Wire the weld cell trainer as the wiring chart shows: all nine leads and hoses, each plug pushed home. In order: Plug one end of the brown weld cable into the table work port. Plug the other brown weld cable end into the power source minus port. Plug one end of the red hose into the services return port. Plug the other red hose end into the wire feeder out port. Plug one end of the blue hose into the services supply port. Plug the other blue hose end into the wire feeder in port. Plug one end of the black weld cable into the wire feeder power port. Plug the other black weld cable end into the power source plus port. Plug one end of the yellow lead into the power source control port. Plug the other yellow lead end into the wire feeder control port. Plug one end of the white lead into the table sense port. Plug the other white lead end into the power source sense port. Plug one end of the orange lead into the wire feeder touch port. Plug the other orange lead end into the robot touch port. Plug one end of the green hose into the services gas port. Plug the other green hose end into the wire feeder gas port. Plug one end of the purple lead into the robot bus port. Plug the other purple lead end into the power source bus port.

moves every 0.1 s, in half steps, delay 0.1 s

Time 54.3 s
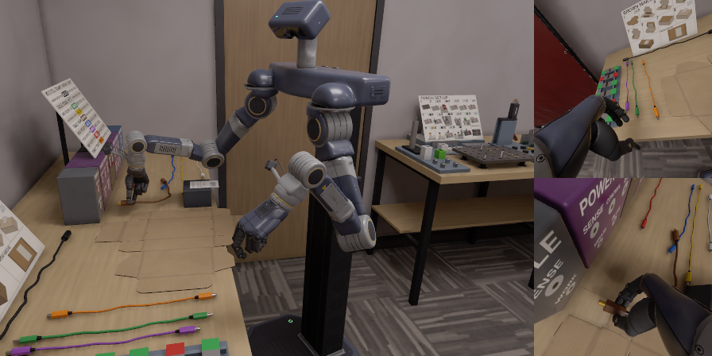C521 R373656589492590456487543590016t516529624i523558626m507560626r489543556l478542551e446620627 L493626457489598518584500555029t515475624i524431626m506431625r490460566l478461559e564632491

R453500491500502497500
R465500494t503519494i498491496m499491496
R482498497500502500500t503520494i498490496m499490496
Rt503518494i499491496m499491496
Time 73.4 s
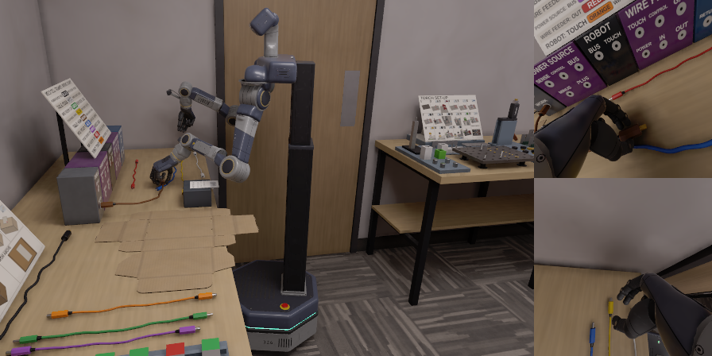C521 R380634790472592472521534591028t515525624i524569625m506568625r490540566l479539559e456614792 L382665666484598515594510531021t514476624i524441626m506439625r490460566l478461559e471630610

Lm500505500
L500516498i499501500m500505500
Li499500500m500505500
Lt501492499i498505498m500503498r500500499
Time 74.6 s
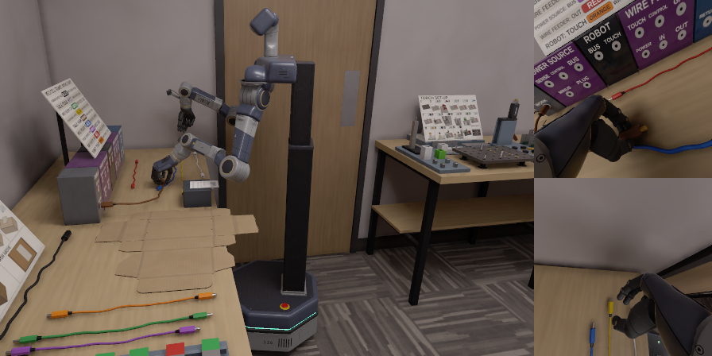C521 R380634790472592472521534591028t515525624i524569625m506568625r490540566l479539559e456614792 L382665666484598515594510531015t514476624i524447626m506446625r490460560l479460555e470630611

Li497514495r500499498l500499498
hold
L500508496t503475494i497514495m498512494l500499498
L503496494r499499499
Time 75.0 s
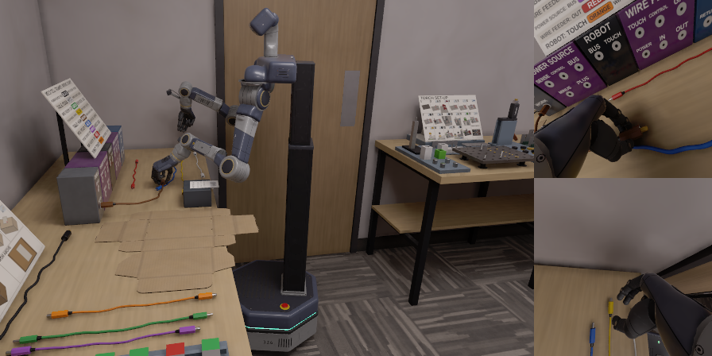C521 R380634790472592472521534591028t515525624i524569625m506568625r490540566l479539559e456614792 L382665666484598515594510532015t514476624i525447626m508446626r490459558l478459553e470630611

L503478486500492500500
L502458476500482496500t503474493i496514495m498513494r500499499
L501446466505466490500e465492507
L496444451507448485500e445486509
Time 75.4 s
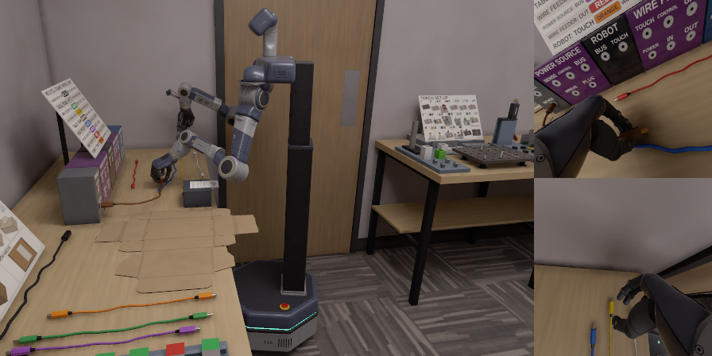C521 R379634790472592472521534591028t515525624i524569625m506568625r490540566l479539559e456614792 L382661663485598514592509538014t514477625i524449626m508447626r490459557l478458551e470630611

L491450439512434481500r499498499e439482515
L488460429518426479500e441480513
L487474417522420480500e451480508
L486488404524418482500e465484505
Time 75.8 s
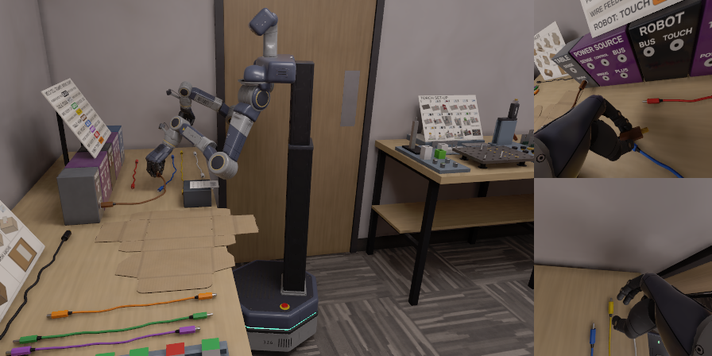C521 R380634790472592472521534591028t515525624i524569625m506568625r490540566l479539559e456614792 L380650650491598518565492576014t514477625i524449626m508447627r490457556l478458551e458627613

L485500396525420486500e480488500
L487510394527420492500e488492497
L486516404524428496500e490492495
L483524422520440500500e490492497
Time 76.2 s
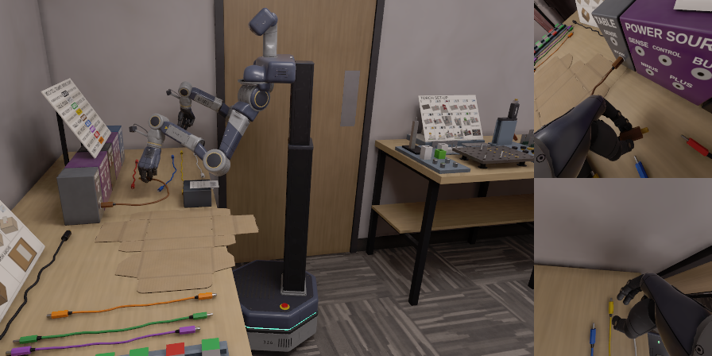C521 R380634790472592472521534591028t515525624i524569625m506568625r490540566l479539559e456614792 L376650629486594531508470595014t514477625i524449626m508447627r489457556l478458551e454624613

L481524446514456501500
L486520471508474501500
L491514489504488502500
L496508496502494502500
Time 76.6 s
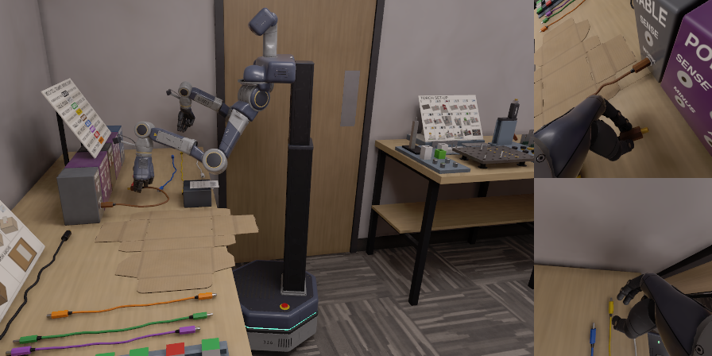C521 R379634790472592472521534591028t515525624i524569625m506568625r490540566l479539559e456614792 L372655617475590535476459588014t514477625i524449626m508447627r489457556l478458551e452623613

L498504498
hold
hold
hold
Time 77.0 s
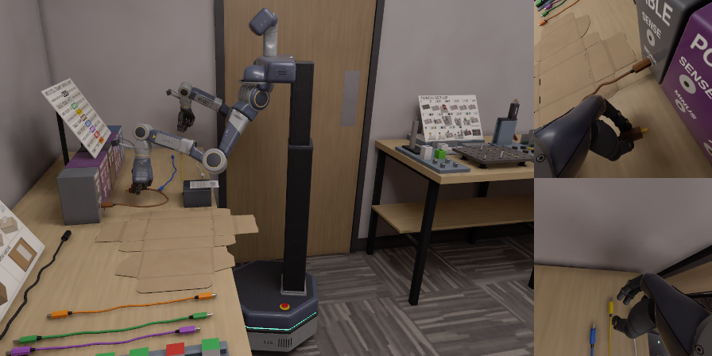C521 R380634790472592472521534591028t515525624i524569625m506568625r490540566l479539559e456614792 L371656616473589536474458587014t514477625i524449626m508447627r489457556l478458551e452623614

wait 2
L489500493500496500500
L471500485500494498500
L456500480500492498500
L448500477500490500500
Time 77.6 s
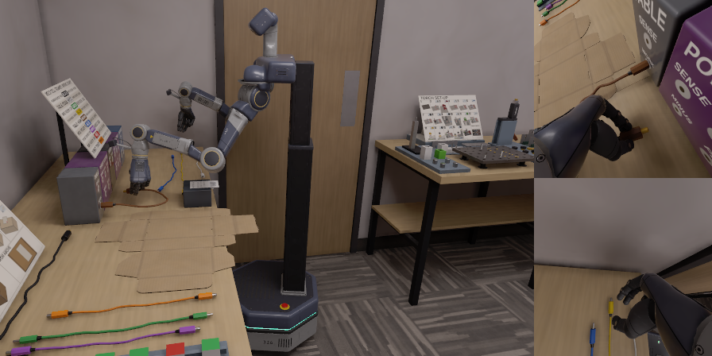C521 R380634790472592472521534591028t515525624i524569625m506568625r490540566l479539559e456614792 L368656615473590535472458586014t514477625i524449626m508447627r489457556l478458551e449621613

L456500480500490500500
L467500485500492500500
L483498492
hold
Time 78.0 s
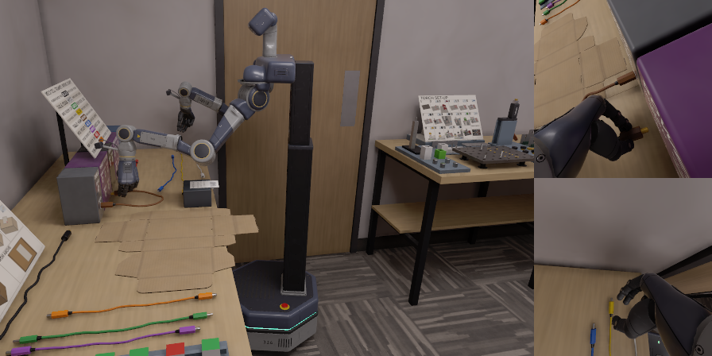C521 R379634790472592472521534591028t515525624i524569625m506568625r490540566l479539559e456614792 L357657611471590533465458584014t514477625i524449626m508447627r489457556l478458551e440614614

hold
hold
L496500498500502502500
L488500495500504502500
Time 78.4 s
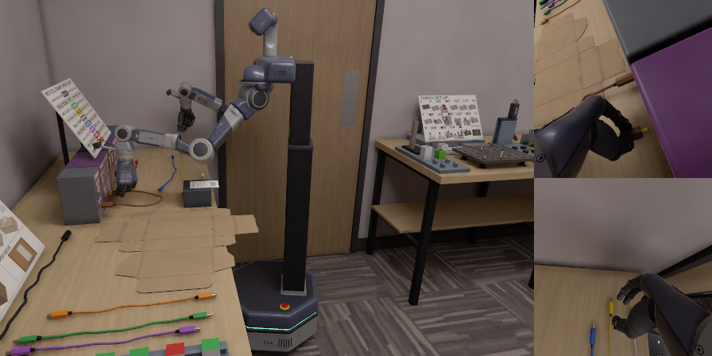C521 R380634790472592472521534591028t515525624i524569625m506568625r490540566l479539559e456614792 L357657610471590533465458584014t514477625i524449626m508447627r489457556l478458551e439614614

L488500497500504502500
L492498497
L494498497
L496496498
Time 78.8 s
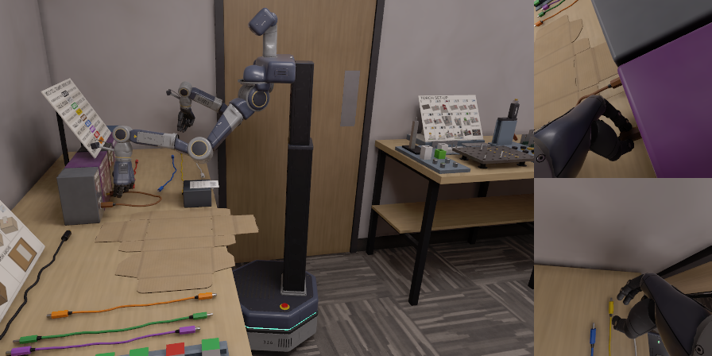C521 R379634790472592472521534591028t515525624i524569625m506568625r490540566l479539559e456614792 L354657610471590534468458585014t514477625i524449626m508447627r489457556l478458551e438612614

hold
L498498500
hold
hold
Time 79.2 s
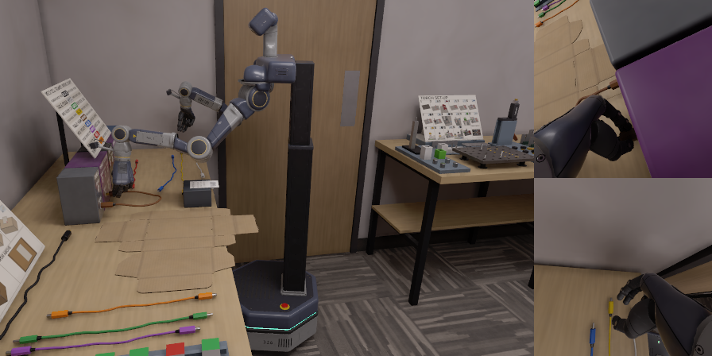C521 R380634790472592472521534591028t515525624i524569625m506568625r490540566l479539559e456614792 L354657609471590534467458585014t513477625i523449626m508447627r489457556l478458551e437612614

L506498501
L512498503
L512498501
L506494499
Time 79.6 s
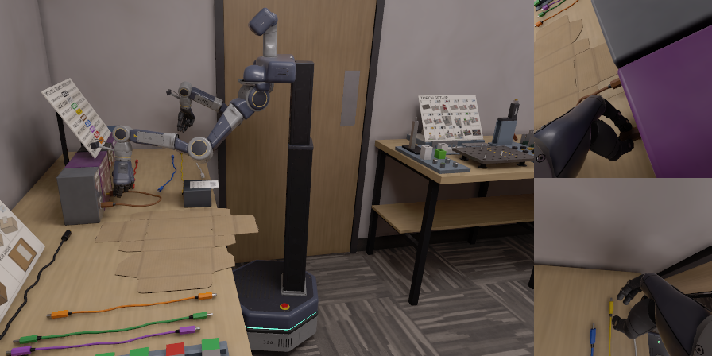C521 R379634790472592472521534591028t515525624i524569625m506568625r490540566l479539559e456614792 L354657610470589533468458585014t514477625i523449626m508447627r489457556l478458551e438613614

L500496498
L494496499
L492498499
L494498497
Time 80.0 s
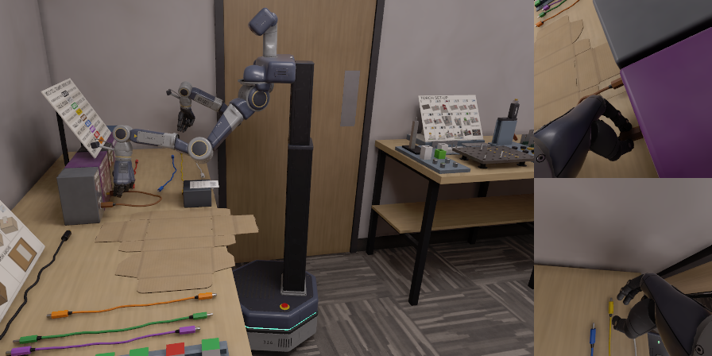C521 R380634790472592472521534591028t515525624i524569625m506568625r490540566l479539559e456614792 L354656610470589533468458585014t514477625i523449626m508447627r489457556l478458551e438612614

hold
hold
hold
hold
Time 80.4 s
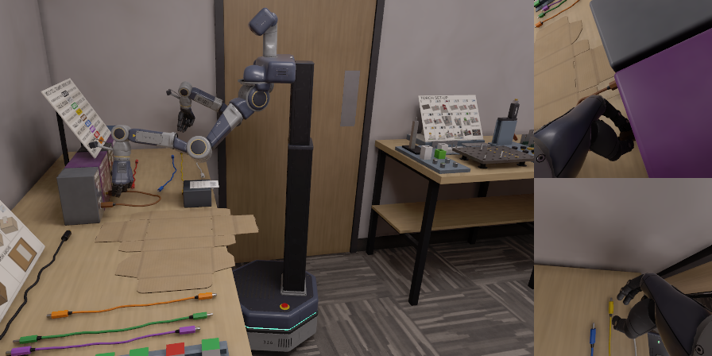C521 R380634790472592472521534591028t515525624i524569625m506568625r490540566l479539559e456614792 L353656609470589533468458585014t514477625i523449626m508447627r489457556l478458551e437612615

L496500500t506465488i495517492m496517490
L492502501t506462486i495519491m496518489
L490498501t506461486m496519489
L488494501
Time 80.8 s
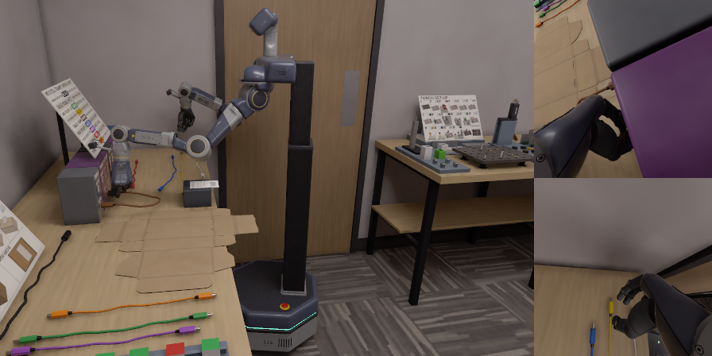C521 R380634790472592472521534591028t515525624i524569625m506568625r490540566l479539559e456614792 L353657609471590533467458584014t513477625i525449626m508447627r489457556l478458551e436611615

L486498501t507461486
L486502501
L486500501
L482496498
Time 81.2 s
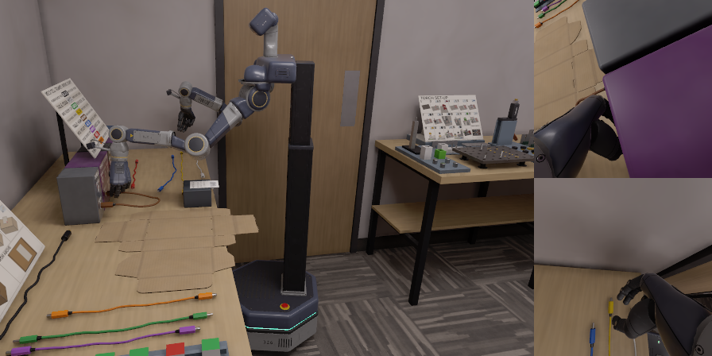C521 R380634790472592472521534591028t515525624i524569625m506568625r490540566l479539559e456614792 L351657609471590533467458584013t511476625i524449626m507447627r489457556l478458551e435609615

L480496498
L482494498t510462485
L486496501
L486496503
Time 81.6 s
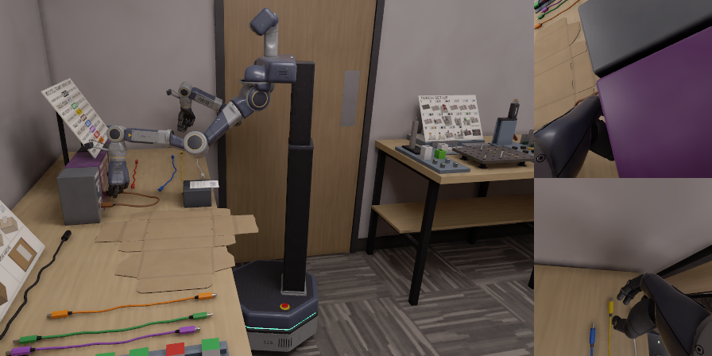C521 R380634790472592472521534591028t515525624i524569625m506568625r490540566l479539559e456614792 L350657608472590533467458584013t511476625i524449626m507446627r489457556l478458551e433608616

L486496505
L488498505t507462486
L494498503
L500498502
